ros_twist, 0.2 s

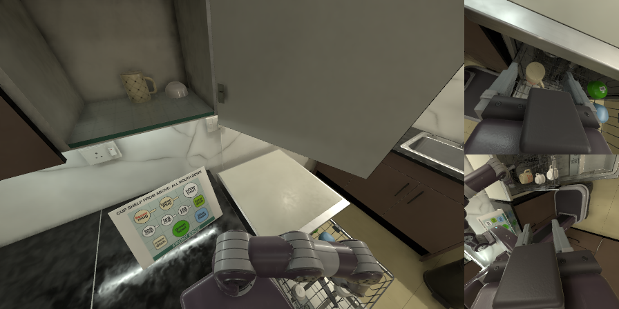R 290 -404 1056, 1 70 -71, -1 -71 -70, 42. L 407 133 801, -14 77 -62, 98 20 2, 94. Base. Head 60 40. Camera -15 70 1668, 38 66 -64, 87 -50 0

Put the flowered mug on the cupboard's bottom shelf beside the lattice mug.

right_twist: {linear: {x: 0.000, y: 0.000, z: 0.000}, angular: {x: 0.00, y: 0.00, z: 0.00}}
right_gripper: {position: 0.042}
left_twist: {linear: {x: -0.009, y: 0.051, z: -0.185}, angular: {x: -0.05, y: 0.09, z: 0.32}}
left_gripper: {position: 0.094}
cmd_vel: {linear: {x: 0.000, y: 0.000}, angular: {z: 0.00}}
head: {pan: 0.00, tilt: 0.00}
